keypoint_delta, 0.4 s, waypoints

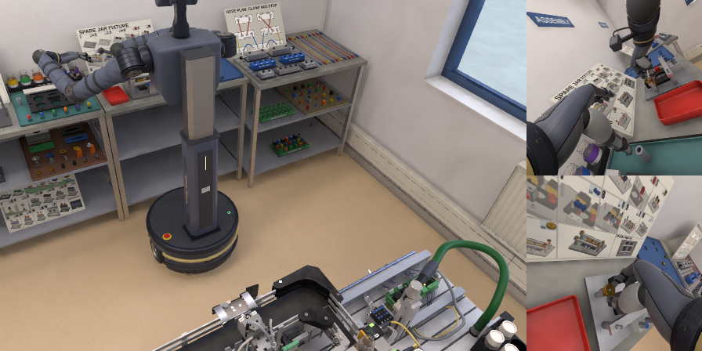R -639 1162 2102, 0 100 0, 18 0 98, 7, tips 13 34 124, 15 66 125, 7 45 63, -10 43 56, -22 42 51. L -852 1104 2039, 33 86 38, -56 50 -66, 96, tips 15 12 123, 21 -106 124, 4 -106 125, -13 -107 122, -28 -104 102. Base. Camera 1247, 5 65 76, 100 -8 0

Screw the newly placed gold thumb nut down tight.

R498500500499500495501500506t499497500i500504500m500500500r500499501l500500500 L499501500 B500500500
